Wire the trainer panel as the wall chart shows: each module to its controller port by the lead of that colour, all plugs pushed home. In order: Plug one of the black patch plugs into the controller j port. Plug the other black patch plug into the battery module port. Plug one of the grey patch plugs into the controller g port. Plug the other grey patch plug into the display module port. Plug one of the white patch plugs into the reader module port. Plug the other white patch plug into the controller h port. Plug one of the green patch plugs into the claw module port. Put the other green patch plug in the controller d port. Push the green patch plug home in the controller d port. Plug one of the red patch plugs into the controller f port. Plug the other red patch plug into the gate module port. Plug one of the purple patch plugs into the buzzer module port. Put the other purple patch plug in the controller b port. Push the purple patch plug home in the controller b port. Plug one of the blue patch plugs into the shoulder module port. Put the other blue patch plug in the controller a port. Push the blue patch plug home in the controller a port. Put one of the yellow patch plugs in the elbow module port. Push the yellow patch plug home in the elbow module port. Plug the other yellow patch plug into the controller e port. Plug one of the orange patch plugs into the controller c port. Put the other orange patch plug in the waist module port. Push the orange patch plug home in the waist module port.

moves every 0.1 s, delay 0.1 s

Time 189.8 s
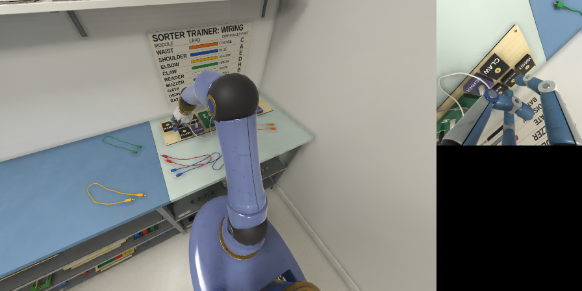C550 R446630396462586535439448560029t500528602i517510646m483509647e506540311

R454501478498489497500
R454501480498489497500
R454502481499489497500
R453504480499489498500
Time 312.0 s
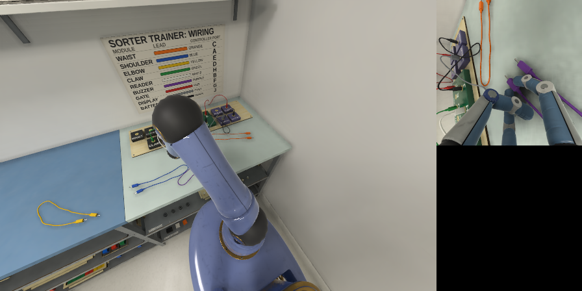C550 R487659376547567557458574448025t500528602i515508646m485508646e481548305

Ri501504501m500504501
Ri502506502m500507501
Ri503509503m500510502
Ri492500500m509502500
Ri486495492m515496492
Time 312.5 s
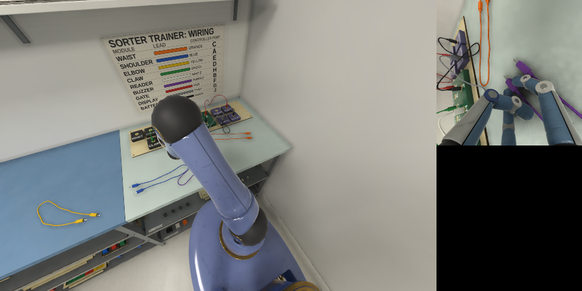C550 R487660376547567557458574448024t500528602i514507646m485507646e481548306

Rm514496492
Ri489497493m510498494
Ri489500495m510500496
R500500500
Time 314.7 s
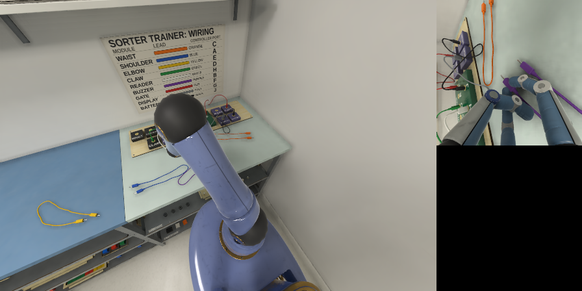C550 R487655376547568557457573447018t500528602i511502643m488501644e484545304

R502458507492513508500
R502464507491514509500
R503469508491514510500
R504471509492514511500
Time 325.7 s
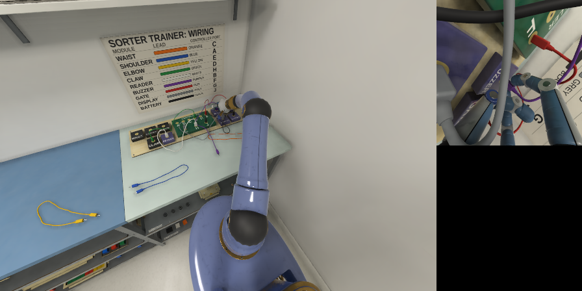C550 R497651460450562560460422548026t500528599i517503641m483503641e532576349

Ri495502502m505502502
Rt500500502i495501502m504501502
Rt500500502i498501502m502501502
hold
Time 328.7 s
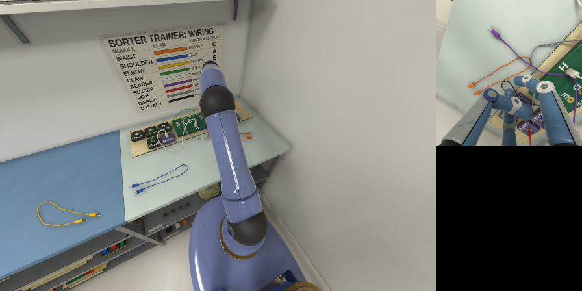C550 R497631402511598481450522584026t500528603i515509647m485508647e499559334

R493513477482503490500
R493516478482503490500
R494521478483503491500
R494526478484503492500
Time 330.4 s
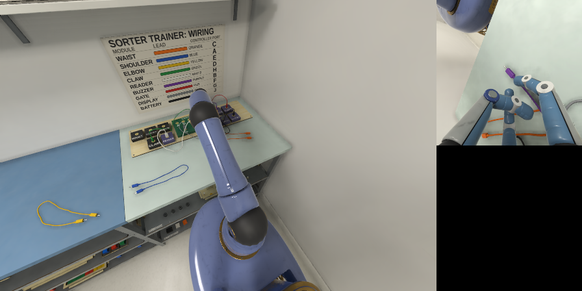C550 R495652381528577442466564569026t500528603i515509647m485508647e489574341

R507515487501499500500
R502513493
R500509497
R499507499
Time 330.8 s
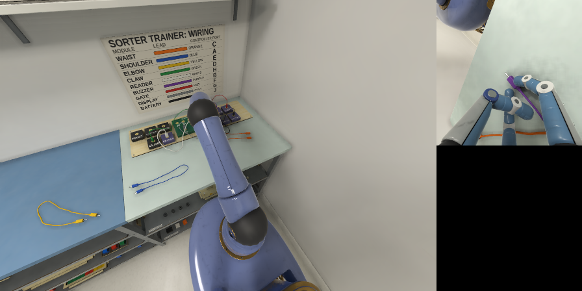C550 R498658375528578444465563569026t500528603i515509647m485508647e489571339

hold
Rm499503500
Ri502504502m499506501
Ri503506503m499508501
Ri492499501m510500500
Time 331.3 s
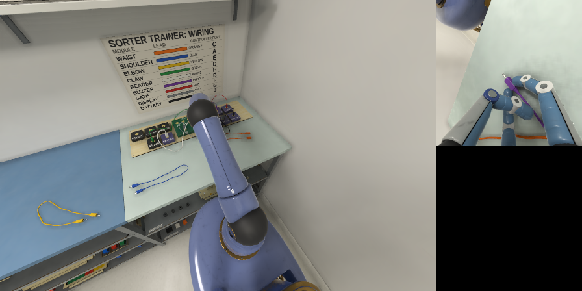C550 R498659375528578444464563569024t500528603i514507646m485507646e488571339

R500502500i486494493m514495493
Ri487494492
Ri489498492m510497493
Ri489501494m510500495
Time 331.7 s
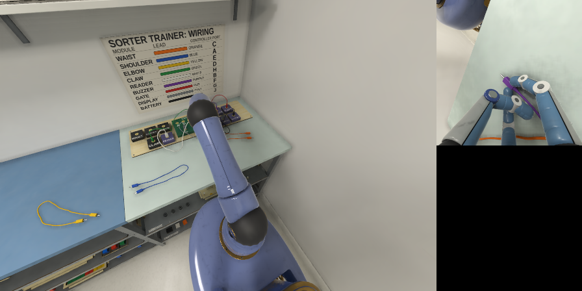C550 R498660375528578444464563569019t500528603i512503645m489504645e488572339

hold
hold
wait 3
Rt500500497i486495492m513494492
Rt500500498
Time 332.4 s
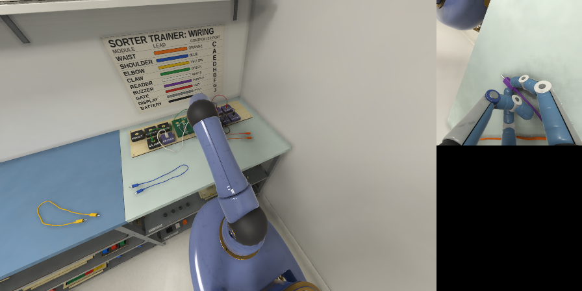C550 R498660375528578444464563569020t500528603i511504644m488505644e488572339

hold
Ri487498493m513497493
Rt500500501m513498494
Rt500500502
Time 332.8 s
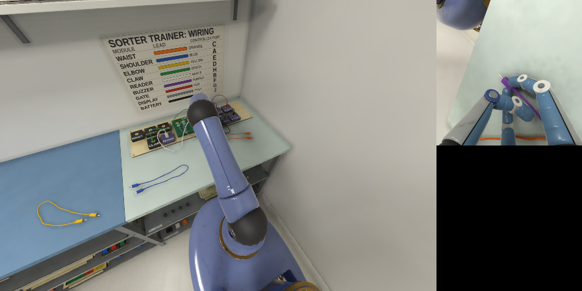C550 R498660375528578444464563569018t500528601i511501643m488502643e488572339

Rt500500501
hold
hold
R500487501
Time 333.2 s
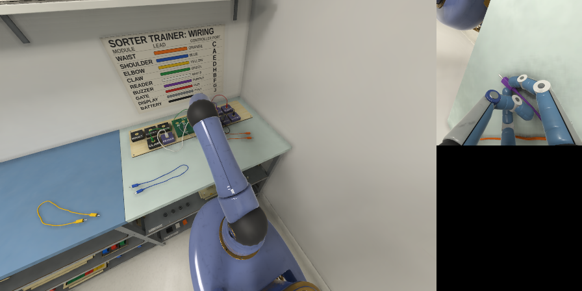C550 R498660375528578444464563569018t500528602i511501643m488502643e488572339

R498473501
R493462501503502502500
R488457502507503504500
R487460503511505505500
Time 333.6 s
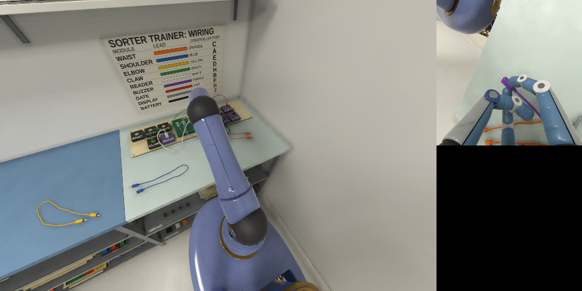C550 R496648376526580446464560572018t500528602i511501643m488502643e490567336

R488467502514506506500
R488473502516506507500
R487474502516506507500
R486476504516507506500
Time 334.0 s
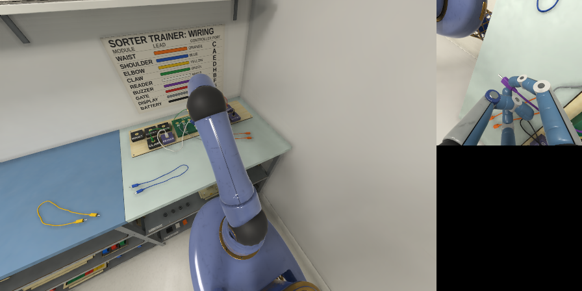C550 R490635377515592463466540585018t500528602i511501643m488502643e493554326

R485477505517507506500
R484478505517506506500
R483479505517506505500
R482480506517506505500
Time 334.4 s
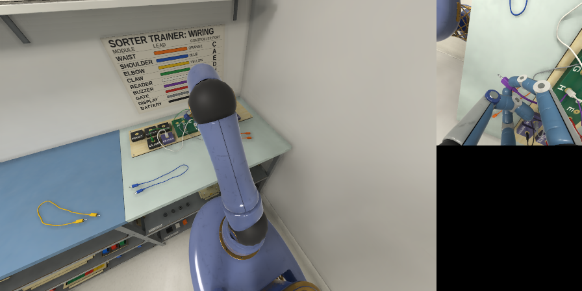C550 R484625380504599485472516595018t500528602i511501643m488502643e497544314

R481481506517506505500
R481482507518506504500
R480484508518507503500
R479485509518507503500
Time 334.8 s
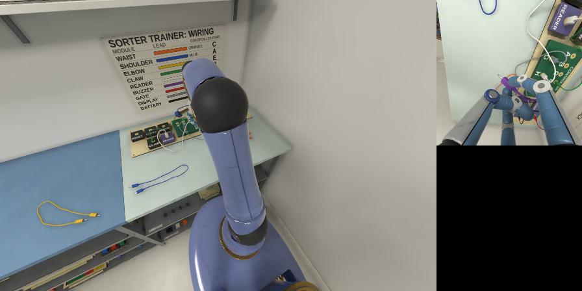C550 R475618383498599510481490598018t500528602i511501643m488502643e501538302

R478487510518506503500
R478487510518506502500
R477487510518506502500
R477490510518506501500
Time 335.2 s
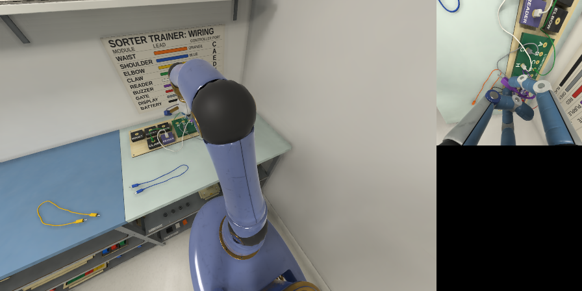C550 R466612388496593535491465593018t500528602i511501643m488502643e502535295

R478492512518506501500
R478493512518506501500
R477492513519506500500e481504491
R477493513519507499500
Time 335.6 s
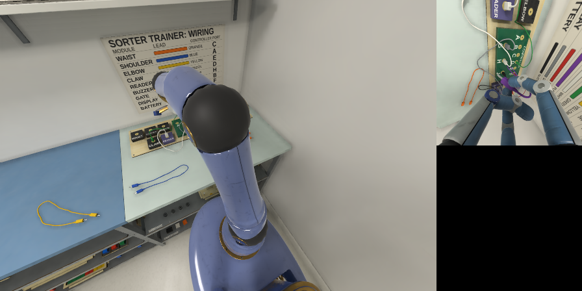C550 R457608393499581558500442581018t500528602i511501643m488502643e500535291

R476494514519507499500
R473495517519506499500
R469495519517506499500
R465495525513504499500
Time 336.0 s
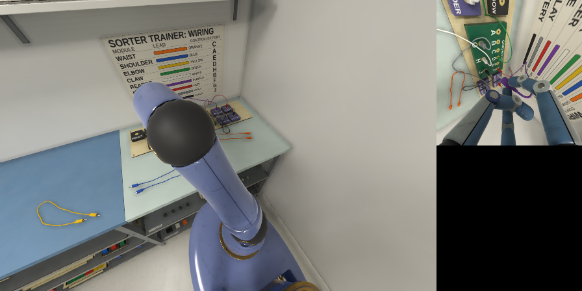C550 R446605400506564577506423564018t500528602i511501643m488502643e487539288

R464495530508502499500
R465497536504501499500
R466500539
R469505543
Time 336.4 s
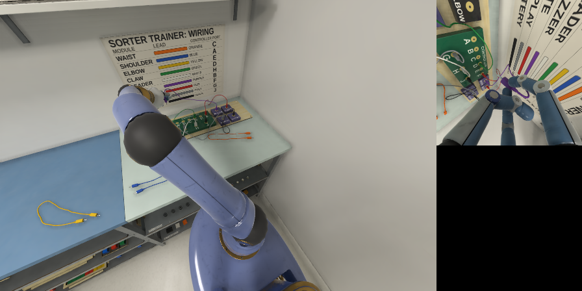C550 R431603413509556582507417556018t500528602i511501643m488502643e472550295

R476510545
R492519543
R510526537
R527528519
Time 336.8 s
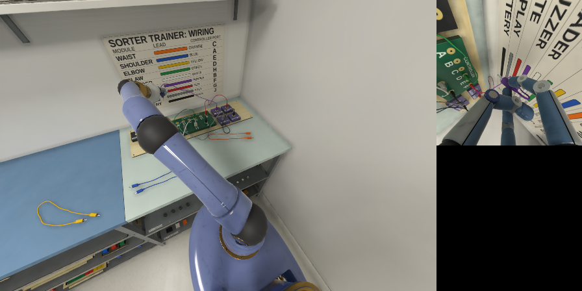C550 R423608430510556582507417556018t500528602i511501643m488502643e464565312

R538530501
R539534491
R534540491
R524547494
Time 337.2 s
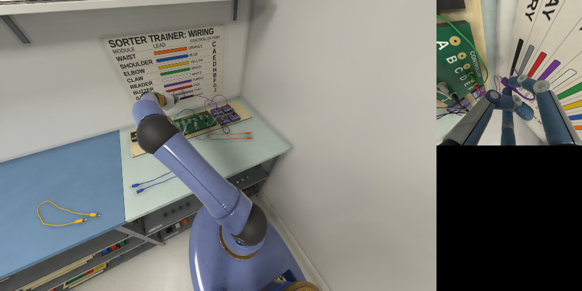C550 R437622432509556583507417555018t500528602i511501643m488502643e465563311

R516549496
R507543498
R501532499
R500517499
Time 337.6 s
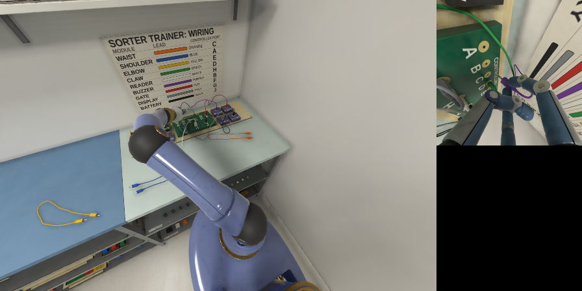C550 R443641430509556582507417555018t500528602i511501643m488502643e459569308

hold
hold
hold
Rt500500498i488499497m511498498
Rt500499497i485497492m514496492
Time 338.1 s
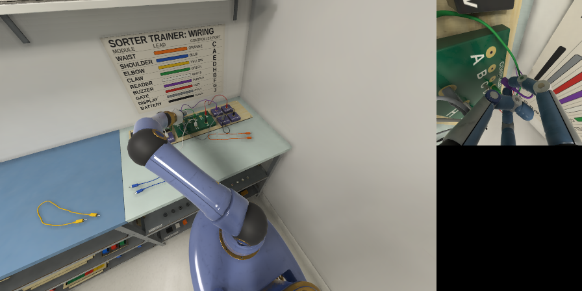C550 R443643430509556582507417555018t500528602i511501643m488502643e457572308

R500500500m515496491
hold
Ri486499492m515498492
Rt500500501
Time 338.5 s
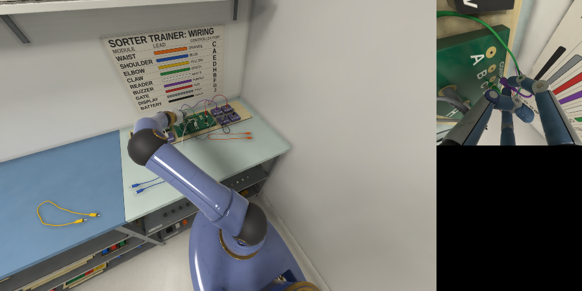C550 R443643430509556582507417556017t500527599i510499643m488501643e457572308

hold
hold
hold
R500503500501500501500
R499505501501500502500
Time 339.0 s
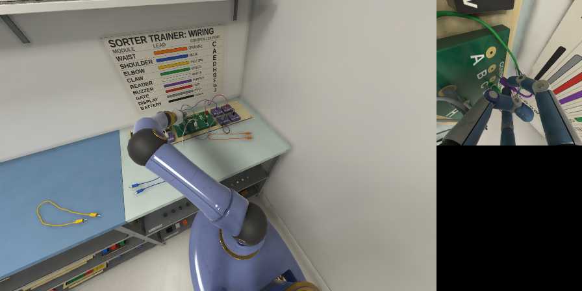C550 R443643430509556582507417556017t500527600i510499642m488501643e457572308

R499506502501500502500
R500505502502500502500
R500506501
R499506500
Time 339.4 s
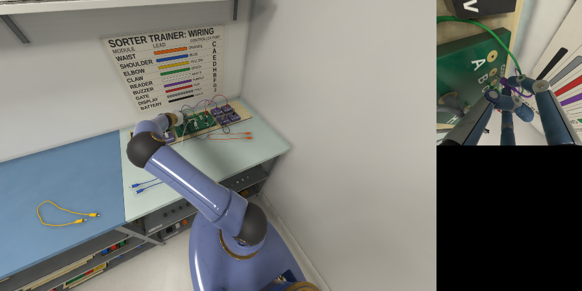C550 R442646431508555583509416554017t500527600i510499642m488501643e454575308

R500506500500500501500
R500505500
R500504500
R499504500
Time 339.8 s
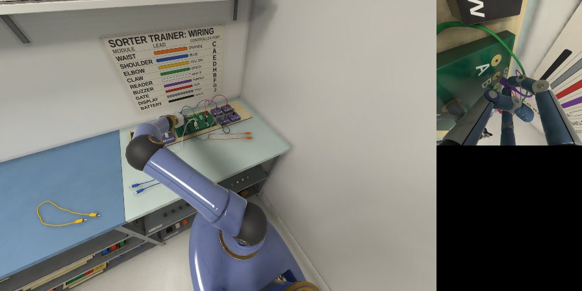C550 R442648431507554584510416554017t500527600i511499642m488501643e453577308

hold
R500502500
hold
hold
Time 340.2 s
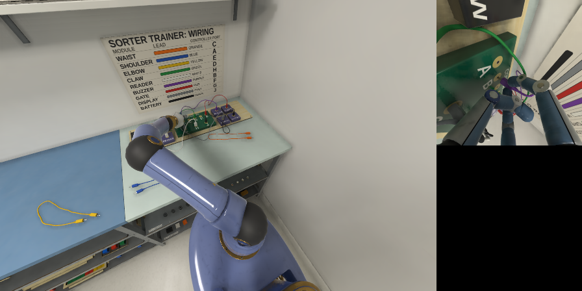C550 R442649431507554584510416553017t500527600i511499643m489503643e453578308

Rt500500499i488500496m510498497
Ri485498492m514496492
Rt500500501
hold
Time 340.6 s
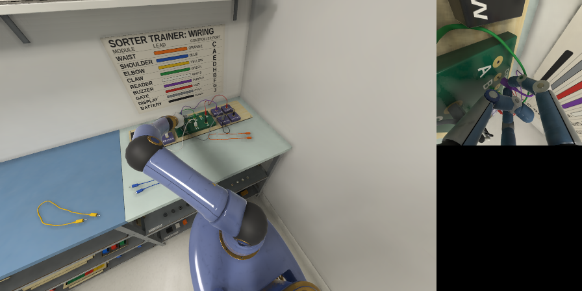C550 R442649431507554584510416553018t500527599i511500643m488503644e453578308

Rt500501502
Rt500501502
hold
hold
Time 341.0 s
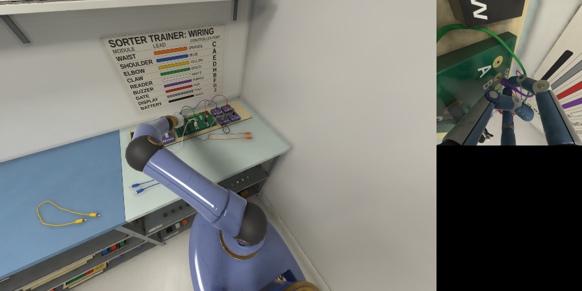C550 R442649431507554584510416553018t500528601i511500643m488503643e453578308

hold
R501502500495500500500
R501502500491500501500
R501501500489500501500
R500500499488500501500
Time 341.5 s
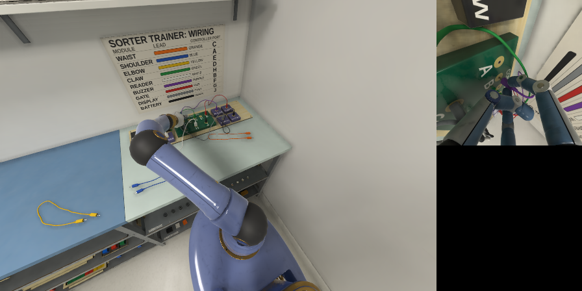C550 R442649430507559580511419558018t500529602i511500643m488502643e457574311

R500499499488499502500
R500499499489499502500
R500499499493500501500
R500499500
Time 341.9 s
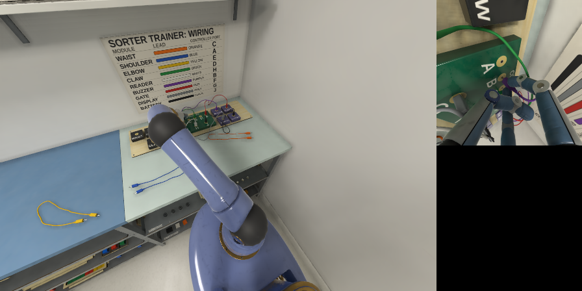C550 R442650430505571570512430570018t500529602i511499643m488502643e468568320

R500499500499500501500
hold
hold
hold
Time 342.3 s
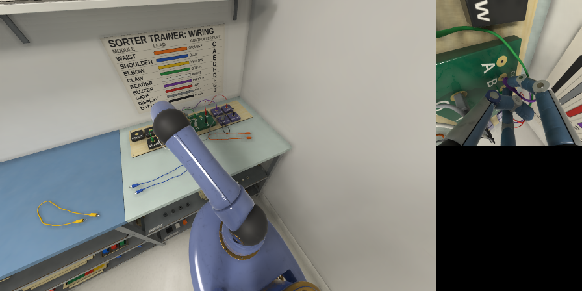C550 R442649430505573568512432572018t500529602i511499642m488502643e470567321

R500502499
R500505499
R500507498
R500509499
R499509499
